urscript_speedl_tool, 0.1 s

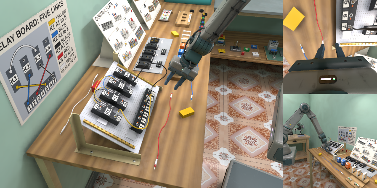R 121 629 823, -41 91 12, -89 -42 19, 36. Base. Camera 708, -1 64 77, 100 1 0

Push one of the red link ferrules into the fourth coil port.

speedl(in_tool([0.011, -0.020, 0.045, 0.26, -0.50, -0.50]), a=5)
rq_move(172)
set_base([0.000, 0.000, 0.00])
